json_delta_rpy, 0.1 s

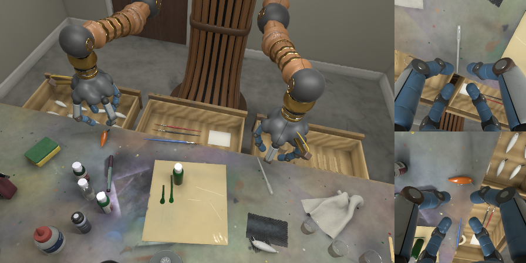R 904 -276 289, 0 1 -100, -86 51 0, 56, tips 0 -37 179, 38 0 178, 0 38 178, -38 0 178. L 911 298 289, 0 0 -100, 94 -34 0, 40, tips 0 30 179, 30 0 179, 0 -30 179, -30 0 179. Camera 1433 115 985, -61 -7 -79, -20 98 6

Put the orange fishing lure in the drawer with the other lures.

{"right": {"position": {"x": -0.7, "y": -0.3, "z": -7.4}}, "left": {"position": {"x": -0.1, "y": 0.3, "z": -7.6}}}
